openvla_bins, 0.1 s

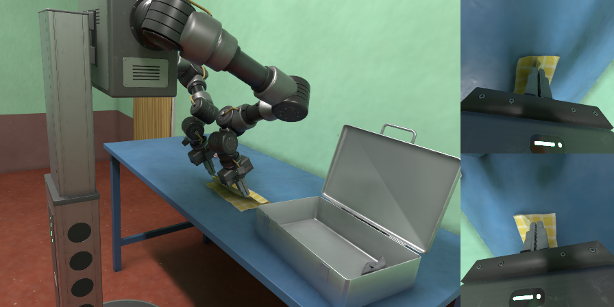R 51 134 1201, 36 81 47, -75 55 -37, 2. L -75 71 1406, 31 80 52, 76 -54 37, 2. Base. Camera 541, 8 -95 -29

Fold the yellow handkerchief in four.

126 130 127 128 128 128 0 126 129 127 128 128 128 12 128 128 128
